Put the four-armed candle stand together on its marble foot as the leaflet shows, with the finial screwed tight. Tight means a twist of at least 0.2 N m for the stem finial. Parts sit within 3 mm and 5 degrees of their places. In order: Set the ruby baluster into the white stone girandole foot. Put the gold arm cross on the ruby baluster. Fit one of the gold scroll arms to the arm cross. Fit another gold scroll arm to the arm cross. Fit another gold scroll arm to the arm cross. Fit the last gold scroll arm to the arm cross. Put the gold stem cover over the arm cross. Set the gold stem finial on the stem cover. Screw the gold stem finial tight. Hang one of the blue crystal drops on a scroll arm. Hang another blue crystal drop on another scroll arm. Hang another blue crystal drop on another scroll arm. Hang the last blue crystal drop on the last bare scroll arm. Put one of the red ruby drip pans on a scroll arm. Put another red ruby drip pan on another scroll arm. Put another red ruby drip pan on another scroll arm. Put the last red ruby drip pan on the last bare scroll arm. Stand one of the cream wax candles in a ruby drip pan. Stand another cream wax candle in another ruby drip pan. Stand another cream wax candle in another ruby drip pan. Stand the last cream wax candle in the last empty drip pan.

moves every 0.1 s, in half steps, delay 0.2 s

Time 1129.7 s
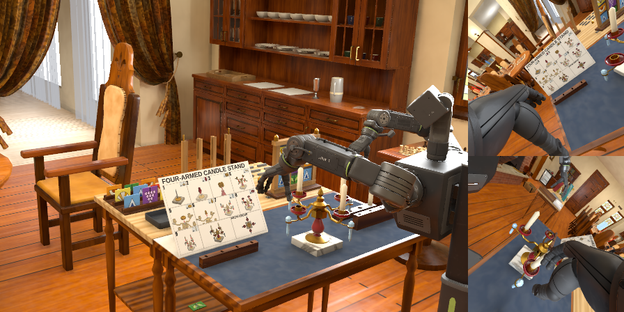C516 R627651763500600499417500444034t513516605i520562605m505563605r492533555l482533550e718625794 L536641649500600500571500430081t513510603i518411604m503410605r489410602l476412586e603606578

R560548622502520499500
R562550621502522499500
R561552619502522499500
R560554618502522499500
R560558616502522499500
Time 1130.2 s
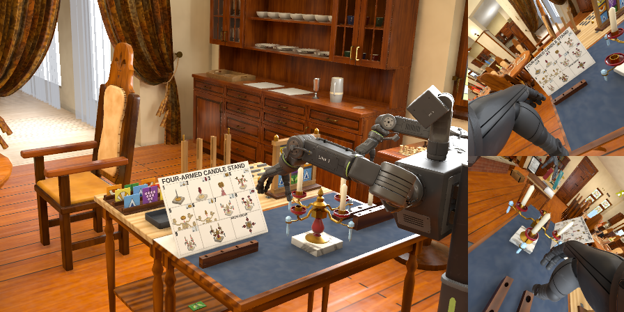C516 R638660785500600499410500456034t513516605i520562605m505563605r492533555l482533550e730631791 L536641649500600500571500430081t513510603i518411604m503410605r489410602l476412586e603606578

R557564615502522499500
R558566612502522499500
R557568610502522499500
R556572607502520499500
R551574600502520499500
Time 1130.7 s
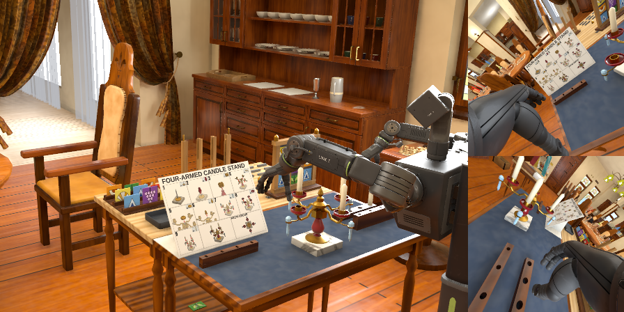C516 R649672809500600499405500470034t513516605i520562605m505563605r492533555l482533550e738635788 L536641649500600500571500430081t513510603i518411604m503410605r489410602l476412586e603606579

R541572583502518499500
R529564561502516499500e493506505
R518544536
hold
R504508505
